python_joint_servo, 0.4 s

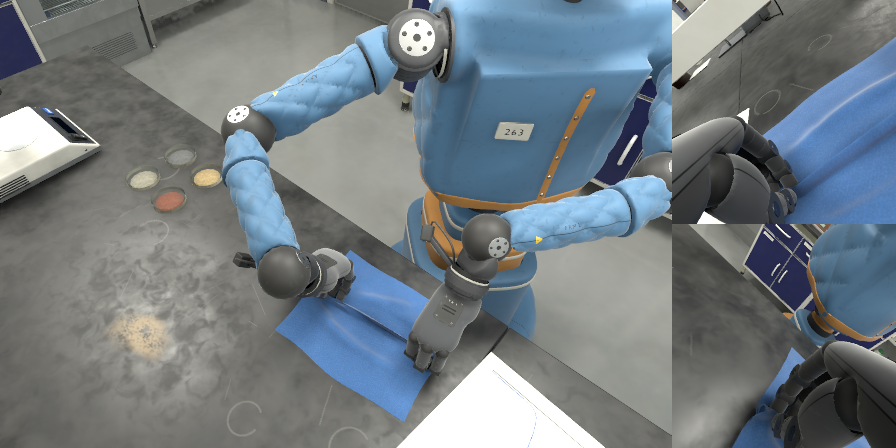R joints 54 68 -49 93 106 -109 -119, 396 -424 15, 0 0 -100, -80 60 0, 0, tips 17 44 120, 24 57 123, 6 57 123, -13 57 121. L joints 83 -21 -89 58 44 -61 51, 517 -263 15, 0 -1 -100, -80 60 -1, 0, tips 18 -45 119, 25 -58 123, 6 -56 123, -13 -57 121. Torso joints 261. Camera 870 -415 738, -66 2 -75, 4 100 -1
right.servo_j([0.946, 1.188, -0.849, 1.617, 1.852, -1.894, -2.081])
right.gripper.move(0.000)
right.move_thumb(0.017, 0.044, 0.120)
right.move_index(0.024, 0.057, 0.123)
right.move_middle(0.006, 0.057, 0.123)
right.move_ring(-0.013, 0.057, 0.121)
left.servo_j([1.441, -0.374, -1.546, 1.017, 0.776, -1.069, 0.882])
left.gripper.move(0.000)
left.move_thumb(0.018, -0.045, 0.119)
left.move_index(0.025, -0.058, 0.123)
left.move_middle(0.006, -0.056, 0.123)
left.move_ring(-0.013, -0.057, 0.121)
torso.move(0.261)

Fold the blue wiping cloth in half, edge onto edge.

right.servo_j([0.948, 1.198, -0.844, 1.638, 1.854, -1.894, -2.067])
right.gripper.move(0.041)
right.move_thumb(0.017, 0.016, 0.123)
right.move_index(0.027, 0.077, 0.124)
right.move_middle(0.006, 0.076, 0.125)
right.move_ring(-0.015, 0.077, 0.121)
left.servo_j([1.451, -0.378, -1.538, 1.016, 0.785, -1.083, 0.873])
left.gripper.move(0.039)
left.move_thumb(0.017, -0.017, 0.123)
left.move_index(0.027, -0.077, 0.125)
left.move_middle(0.006, -0.074, 0.125)
left.move_ring(-0.014, -0.073, 0.121)
